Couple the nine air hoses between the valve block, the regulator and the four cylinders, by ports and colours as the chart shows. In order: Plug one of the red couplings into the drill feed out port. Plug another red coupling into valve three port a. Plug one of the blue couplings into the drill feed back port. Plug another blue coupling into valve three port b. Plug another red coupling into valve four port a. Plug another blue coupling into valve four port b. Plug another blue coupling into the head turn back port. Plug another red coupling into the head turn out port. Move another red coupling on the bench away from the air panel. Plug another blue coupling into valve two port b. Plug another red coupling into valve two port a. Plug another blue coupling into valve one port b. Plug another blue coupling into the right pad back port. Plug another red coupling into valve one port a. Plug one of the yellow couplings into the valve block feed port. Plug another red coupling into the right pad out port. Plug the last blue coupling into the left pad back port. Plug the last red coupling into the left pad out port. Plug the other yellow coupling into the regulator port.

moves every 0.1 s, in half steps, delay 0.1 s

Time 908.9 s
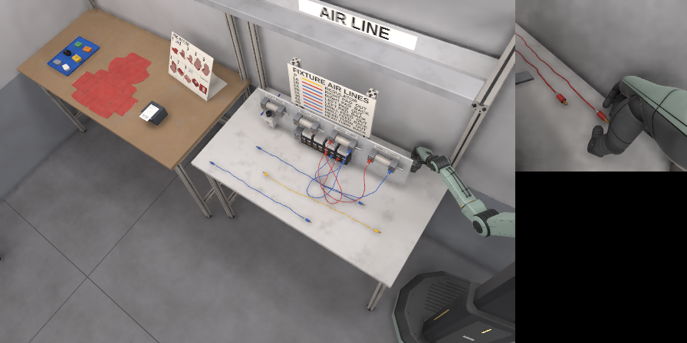C559 R633976520466594508524500597028t522523629i522589631m508553589r487548579e676912404

R500510502
R500510502
R500510500
R502510500
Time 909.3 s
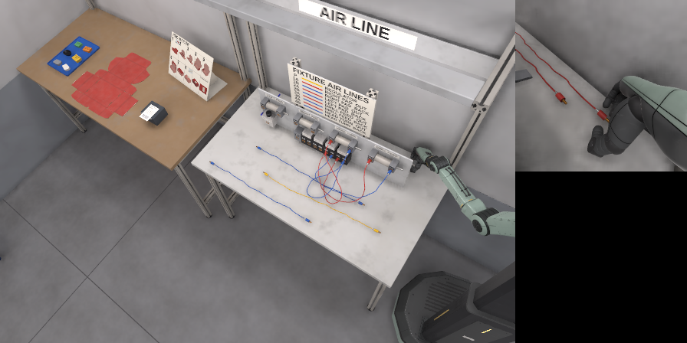C559 R633978520466594508524500597028t522523629i522589631m508553589r487548579e676912405

R502510500
R500506500
hold
hold
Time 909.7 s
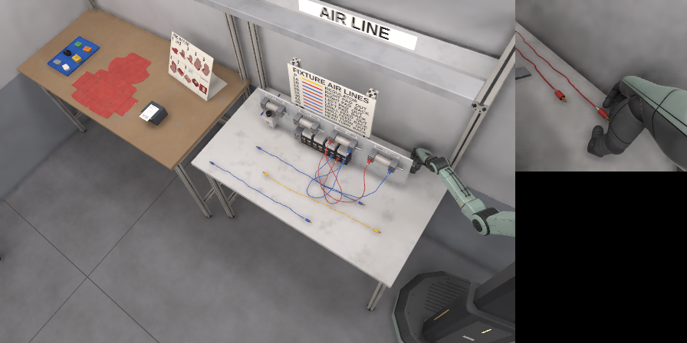C559 R633979520466594508524500597028t522523629i522589631m508553589r487548579e676911405

hold
R500504500
R500506500
R500504500
R500504500
